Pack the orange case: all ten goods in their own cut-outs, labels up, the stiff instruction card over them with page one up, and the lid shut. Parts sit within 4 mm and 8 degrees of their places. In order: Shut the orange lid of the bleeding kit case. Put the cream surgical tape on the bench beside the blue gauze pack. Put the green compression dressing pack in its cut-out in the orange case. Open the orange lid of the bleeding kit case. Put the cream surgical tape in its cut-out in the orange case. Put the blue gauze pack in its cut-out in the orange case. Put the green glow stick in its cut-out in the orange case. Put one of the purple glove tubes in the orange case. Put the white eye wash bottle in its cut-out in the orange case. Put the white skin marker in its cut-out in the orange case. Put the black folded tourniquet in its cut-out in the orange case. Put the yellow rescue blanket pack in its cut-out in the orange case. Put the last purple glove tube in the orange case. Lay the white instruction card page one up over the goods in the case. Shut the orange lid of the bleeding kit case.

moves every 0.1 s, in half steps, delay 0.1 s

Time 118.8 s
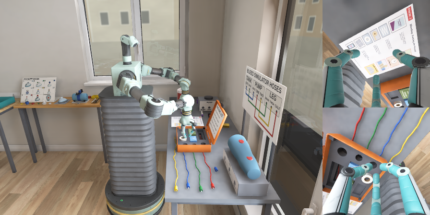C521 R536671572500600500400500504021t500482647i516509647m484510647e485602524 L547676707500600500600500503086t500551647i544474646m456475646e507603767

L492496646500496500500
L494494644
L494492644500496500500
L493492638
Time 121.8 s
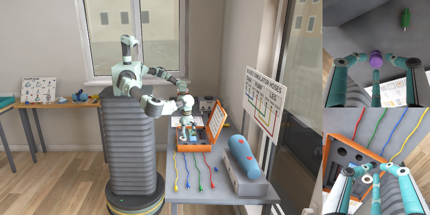C521 R536671572500600500400500504021t500482647i516509647m484510647e485602524 L546694750500600500600500506048t500533646i528484646m473484646e489606781

hold
hold
Lt500496500i497502500m503502500
Lt500495500i496502500
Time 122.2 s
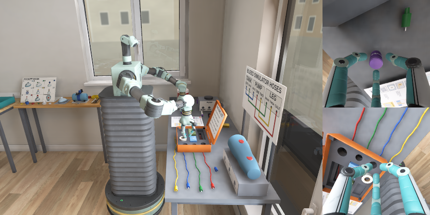C521 R536671572500600500400500504021t500482647i516509647m484510647e485602524 L546695750500600500600500506050t500533647i529484646m472483646e489606781

Lt500495500
Lt500495500i496502500m503502500
Lt500495500i496502500m503502500
Lt500495500i496502500m503502500
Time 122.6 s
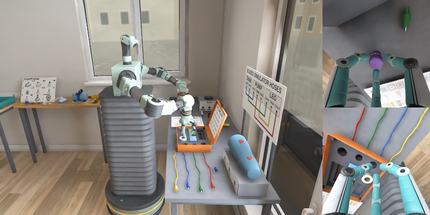C521 R536671572500600500400500504021t500482647i516509647m484510647e485602524 L546695750500600500600500506038t500526647i524486646m476486646e489606781

Lt500495500i496502500m503502500
Lt500495500i496502500m503502500
Lt500495500i496502500m503502500
Lt500501500i501500500m503502501
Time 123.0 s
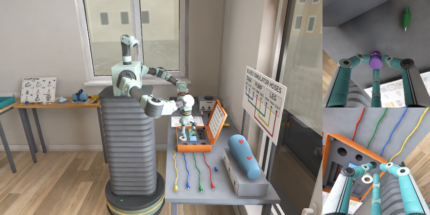C521 R536671572500600500400500504021t500482647i516509647m484510647e485602524 L546695750500600500600500506030t500522647i521487647m480488646e489606781

Lm504502501
Lt500496498i496504498m503502499
Lt500491497i491506496m507504496
Lt500492498i492505497m505503497
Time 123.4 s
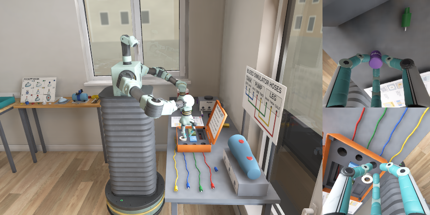C521 R536671572500600500400500504021t500482647i516509647m484510647e485602524 L546695750500600500600500506029t500522646i521488646m481489647e489606781

Lt500494498
hold
L498494498
L500472498
L503444494500496500500
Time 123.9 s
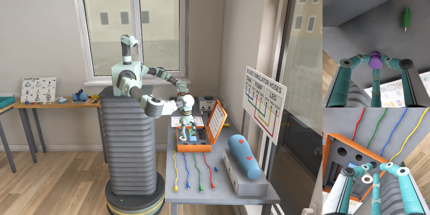C521 R536671572500600500400500504021t500482647i516509647m484510647e485602524 L546694750500600500600500506028t500521647i521488646m482489646e489606781

L509410489500490500500
L514386479500484500500
L521370474500480500500
L521362472500476500500
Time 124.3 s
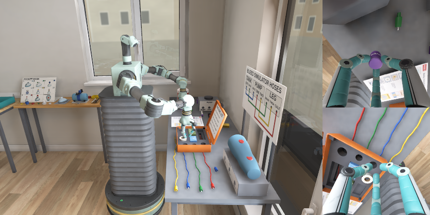C521 R536671572500600500400500504021t500482647i516509647m484510647e485602524 L548680748500600500599500512028t500521647i521488646m482489646e490599783

L521360472500474500500
L519358472500474500500t500493497i491505496m506503497
L521360472500474500500t500492497i490505496m507504497
L521360472500474502500i490506496
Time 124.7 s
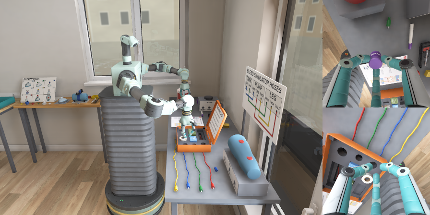C521 R536671572500600500400500504021t500482647i516509647m484510647e485602524 L552657744501600500597499526028t500521646i520487646m482489646e493590782

L521362474500474502500t500494498i492506497m506503497
L519366478500474502500t500495498i493505497m505502498
L518386480500478500500
L516412484500482500500
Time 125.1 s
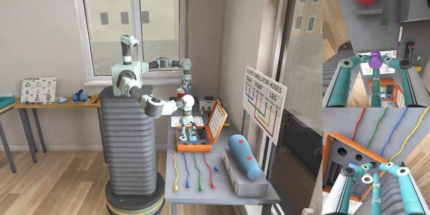C521 R536671572500600500400500504021t500482647i516509647m484510647e485602524 L556635740500600500591500540028t500521647i520487646m481489646e497581779

L510446487
hold
hold
hold
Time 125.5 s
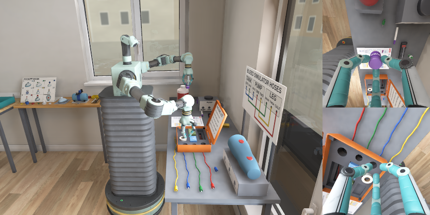C521 R536671572500600500400500504021t500482647i516509647m484510647e485602524 L558626738500600500589500546028t500521647i520487646m481489646e499577777

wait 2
L498498500
B500500495
B500500487
B500500477
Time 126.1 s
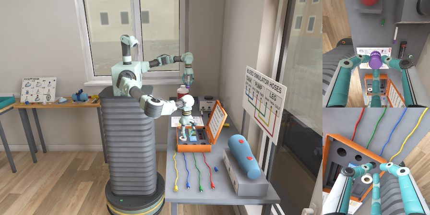C521 R535671571500600500400500506021t500482647i516509647m484510647e483602523 L559626736500600500590500544028t500521647i520487646m481489646e501578776

B500500468
B501500458
B501500450
B501500442
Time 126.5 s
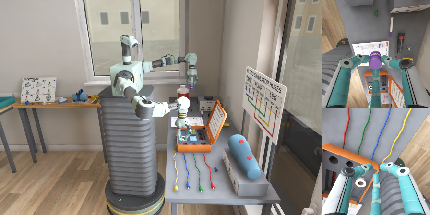C521 R525671559500600500401500517021t500482647i516509647m484510647e468602518 L568626720500600500594500534028t500521647i520487646m481489646e515578767

B500500435
B500500429
B501500424
B501500420
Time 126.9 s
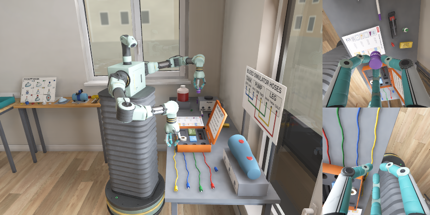C521 R501671539500600500408500539021t500482647i516509647m484510647e440602512 L580626687500600500599500511028t500521647i520487646m481489646e536578747

R498498500 B501499417
B501499415
B501500415
B500500415
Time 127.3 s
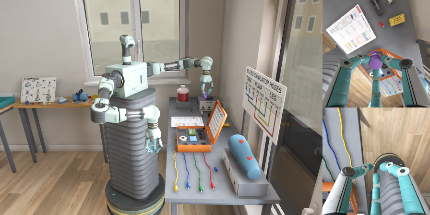C521 R475671526500600500419500558021t500482647i516509647m484510647e406602513 L584626653500600500599500490028t500521647i520487646m481489646e556577718

B500500417
B501500420
B501500425
B501500430
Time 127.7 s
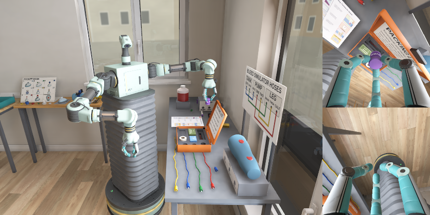C521 R445671519500600500434500575021t500482647i516509647m484510647e375602522 L580626617500600500594500467028t500521647i520487646m482489646e568577687

B500500436
B500500442
B500500450
B501500459
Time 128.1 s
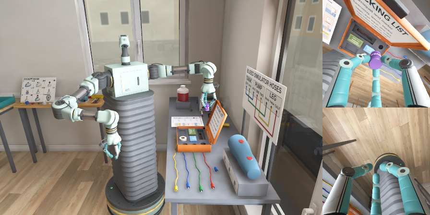C521 R422671518500600500448500585021t500482647i516509647m484510647e353602534 L572626592500600500587500452028t500521647i520487646m482489646e572577662

B501500468
B500500477
B500500487
hold
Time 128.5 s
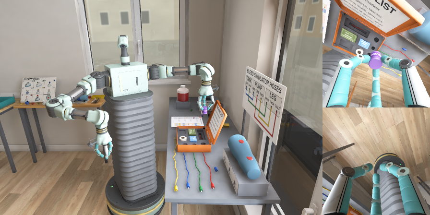C521 R412671519500600500454500589021t500482647i516509647m484510647e345602539 L567626581500600500584500445028t500521647i520487646m482489646e572577652

hold
hold
hold
hold
R498500502 L498500502
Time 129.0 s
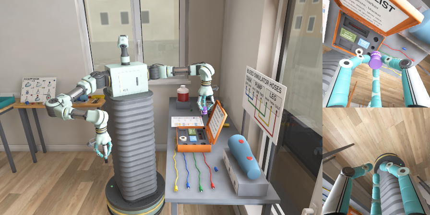C521 R412671519500600500454500589021t500482647i516509647m484510647e345602539 L567626582500600500584500445028t500521647i520487646m482489646e572578652

R498508502e504512498 L498508502e499512494
R498522502e504526498 L498522502e499526494
R500540502e504542498 L500538502e499542494
R500554502e506554499 L500552502e499552494
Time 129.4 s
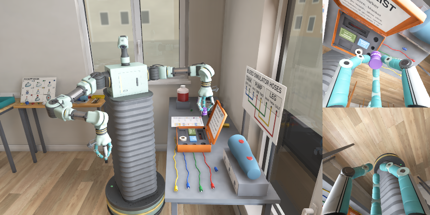C521 R412675519500600500454500589021t500482647i516509647m484510647e345605539 L567630582500600500584500445028t500521647i520487646m482489646e572581652

R500558502e506556499 L500556502e499556494
R498554502e504554498 L498554502e499554494
R498550502e504554498 L498550502e499552494
R498548502e504554498 L498550504e499552494
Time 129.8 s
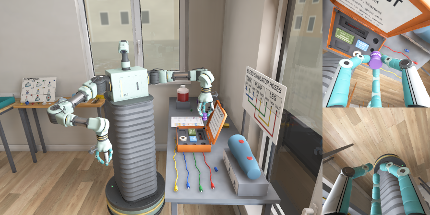C521 R412686519500600500454500589021t500482647i516509647m484510647e345615539 L567641582500600500584500445028t500521647i520487646m482489646e573590652

R500546502e504552498 L498546504e499550494
R500544502e504550498 L498544502e499550494
R500544502e504548496 L498542502e499548494
R500548502e504552498 L498548502e499552494
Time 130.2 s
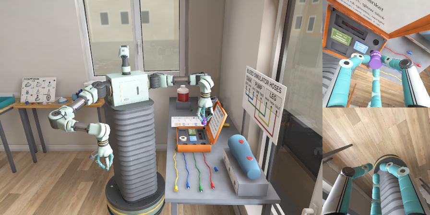C521 R412694519500600500454500589021t500482647i516509647m484510647e345623539 L567649582500600500584500445028t500521647i520487646m482489646e573598652

R500548502e504550498 L500548502e499550494
R498544502e504548498 L500544502e499546494
R498544502e504548498 L500542502e499546494
R498542502e504548498 L498542502e499546494
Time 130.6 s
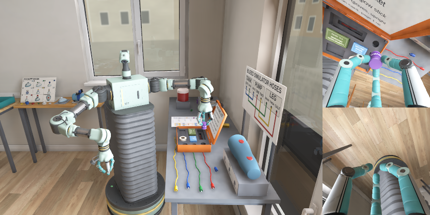C521 R412701519500600500454500589021t500482647i516509647m484510647e345631539 L567656582500600500584500445028t500521647i520487646m482489646e573606652

R500542502e504548498 L498542502e499548494
R500540500e504546496 L498542502e499546494
R500538502e502546496 L498538502e499546494
R500528502e502536496 L498526502e499536494
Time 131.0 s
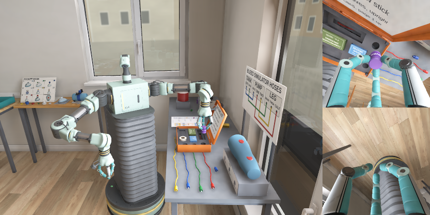C521 R412709519500600500454500589021t500482647i516509647m484510647e345639539 L567664582500600500584500445028t500521647i520487646m482489646e573614652

R498514502 L498512502
hold
hold
hold
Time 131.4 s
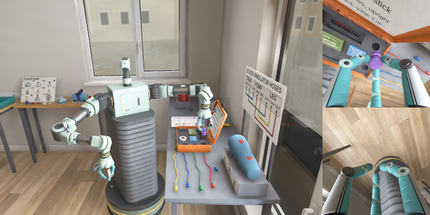C521 R412710519500600500454500589021t500482647i516509647m484510647e345641539 L567665582500600500584500445028t500521647i520487646m482489646e572616652

L500500502
hold
R500498502
L500512502
L500530502
L498552504
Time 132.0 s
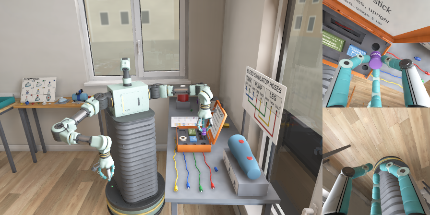C521 R412710519500600500454500589021t500482647i516509647m484510647e345641539 L567667582500600500584500445028t500521647i520487646m482489646e573617652

L498566504i492505497m504503499
L498564504
L500554504500498500500
L500536504
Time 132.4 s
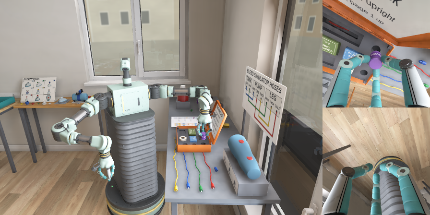C521 R412710519500600500454500589021t500482647i516509647m484510647e345641539 L567677582500600500584500445028t500521647i520487646m481489647e573623653

hold
hold
hold
hold
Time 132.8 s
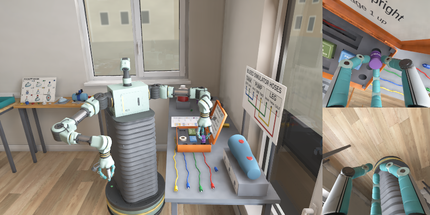C521 R412710519500600500454500589021t500482647i516509647m484510647e345641539 L567680582500600500584500446028t500521647i519487646m481489647e573624653

L498500502
L498504502
L500508502
L500512502
L500512502
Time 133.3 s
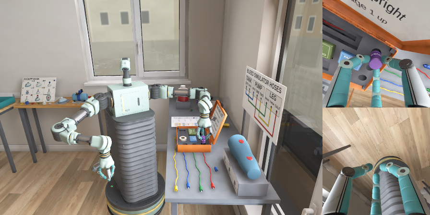C521 R412710519500600500454500589021t500482647i516509647m484510647e345641539 L567682582500600500584500446028t500521647i519487646m481489647e573625653

L500512502
L500512502
L498512502
L498512502i493506497m505502498
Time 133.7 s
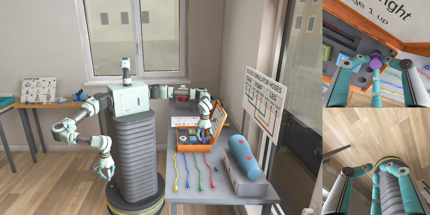C521 R412710519500600500454500589021t500482647i516509647m484510647e345641539 L567684582500600500584500446028t500521647i519487646m481489647e573626653

L498512502
L500512502
L500512502
L500512502
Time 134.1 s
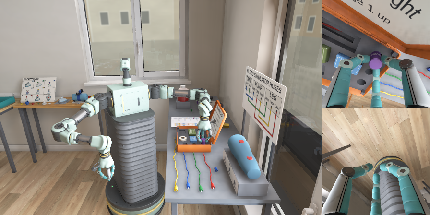C521 R412710519500600500454500589021t500482647i516509647m484510647e345641539 L567687582500600500584500446028t500521647i520487646m481489647e573627653

L498512502
L498512502
L498512502
L500512502
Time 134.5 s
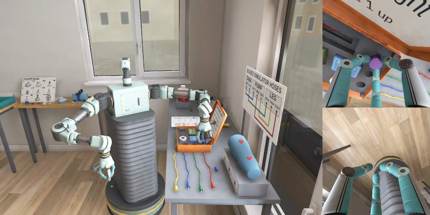C521 R412710519500600500454500589021t500482647i516509647m484510647e345641539 L567689582500600500584500446028t500521647i520487646m481489647e573629653

L500512502
L500510502
hold
L498502502
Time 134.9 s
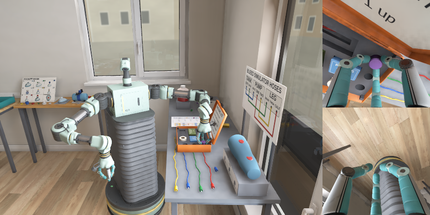C521 R412710519500600500454500589021t500482647i516509647m484510647e345641539 L567691582500600500584500446028t500521647i520487646m481489647e573630653

hold
hold
Lt500496498i495505497m504501498
Lt500498499i498502499m502500499
Lt500501500i501500500m499500500
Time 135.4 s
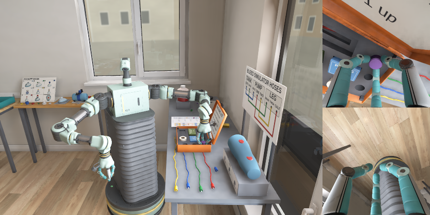C521 R412710519500600500454500589021t500482647i516509647m484510647e345641539 L567691582500600500584500446029t500521646i520487646m481488646e572630653

Lt500502500i501499500m498499500
Lt500503500i502498500m497499500
Lt500503500i502498500
Lm498499500
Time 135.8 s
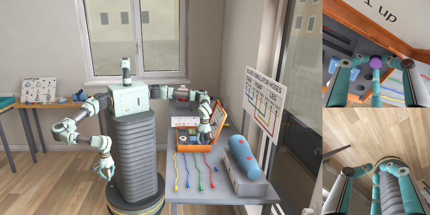C521 R412710519500600500454500589021t500482647i516509647m484510647e345641539 L567691582500600500584500446034t500524646i522485646m479487646e572630653

hold
Lt500501500i501500500
L500496502i501500500
L500492502
L498484502
L498474500t500501500i499501500
L498454500i499502500
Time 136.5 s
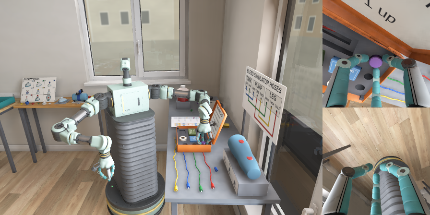C521 R412710519500600500454500589021t500482647i516509647m484510647e345641539 L567690582500600500584500446037t500525646i523485646m478487646e573629653

L498436504
L500432534
L502442573
L506460611500498498500
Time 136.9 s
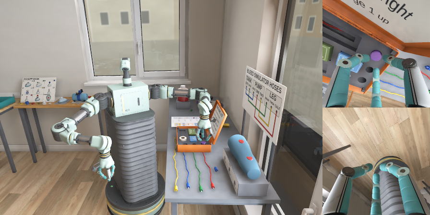C521 R412710519500600500454500589021t500482647i516509647m484510647e345641539 L567681585500600500584500446036t500526646i522487646m478487646e573624657

L503474635
L502480645500498500500
L500478647500498500500
L498476645500496500500
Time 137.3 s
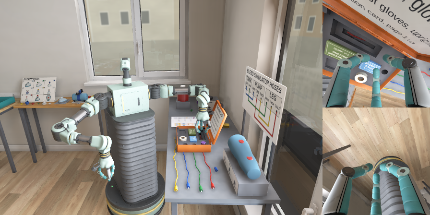C521 R412710519500600500454500589021t500482647i516509647m484510647e345641539 L568677606501600499585499447036t500526646i522487646m478487646e573622680

L496476642
L496474640502496502500
L498472641502496502500
L509472640
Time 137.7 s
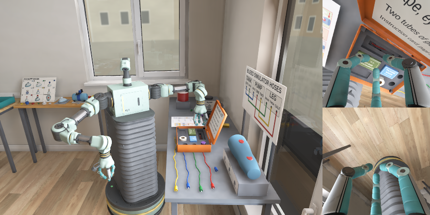C521 R412710519500600500454500589021t500482647i516509647m484510647e345641539 L568672633500600499586499449036t500526646i522487646m478487646e567621703

L521476637500496500500
L537482633500496500500e433498611
L556490629e435500593
L577498619502496500500e446496570
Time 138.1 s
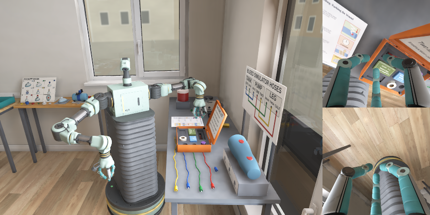C521 R412710519500600500454500589021t500482647i516509647m484510647e345641539 L572669652500600499587499451036t500526646i522487646m478487646e555621723

L593504609502496500500e458494552
L604510596e475492529
L609514589500496498500e489496513
L613514583
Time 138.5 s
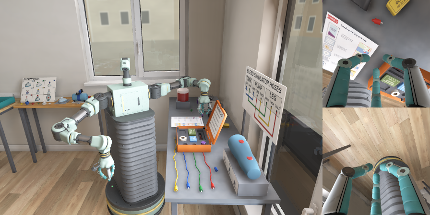C521 R412710519500600500454500589021t500482647i516509647m484510647e346641539 L589671672499600499588500452036t500526646i522487646m478487646e550620730

L618512582500496498500
L620510582
L620508580502498498500
L616508577502498498500e540502452
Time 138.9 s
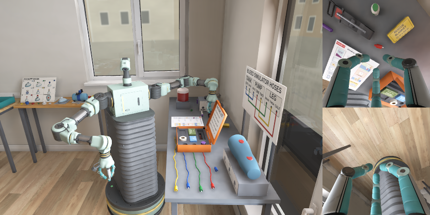C521 R412710519500600500454500589021t500482647i516509647m484510647e346641539 L607673684499600499589500454036t500526646i522487646m478487646e552618727

L611508571
L594510561500498498500
L571512548
L543508531
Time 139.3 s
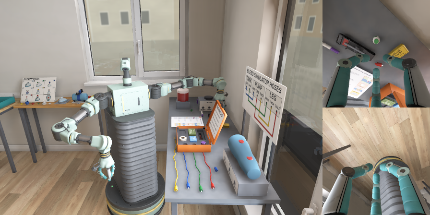C521 R413710519500600500454500589021t500482647i516509647m484510647e346641539 L626675697499600499589500455036t500526646i522487646m478487646e559619718

hold
hold
hold
hold
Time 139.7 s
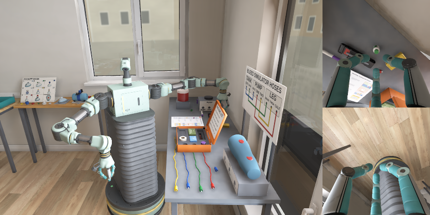C521 R412710519500600500454500589021t500482647i516509647m484510647e345641539 L629676699500600499589500455036t500526646i522487646m478487646e560619716

L498498500
L498500500
L496518500t500497499i496503499m504503499
L494540501t500499500i499501500m501501500
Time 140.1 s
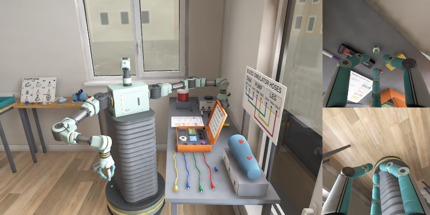C521 R412710519500600500454500589021t500482647i516509647m484510647e345641539 L629678698500600500589500455033t500525646i521488646m479488646e560619716

L494564501t500497499i497502499m504502499
L496576500t500500501i501499501m499499501
L496574498
L496562500
